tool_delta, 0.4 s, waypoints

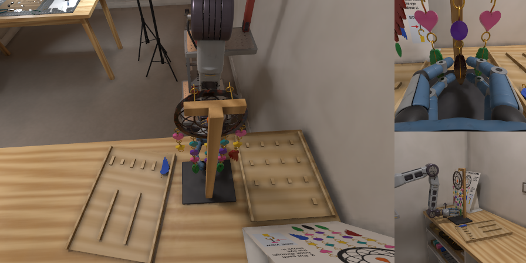R 22 659 293, -4 12 -99, -100 -2 4, 23, tips 19 -20 147, 18 19 146, -18 19 146, -18 -18 147. Base. Camera 1551, -2 83 56, 100 2 0

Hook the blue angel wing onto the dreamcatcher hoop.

R498501462500500500502t500499500i500500500m500501500r500498500 B500500500
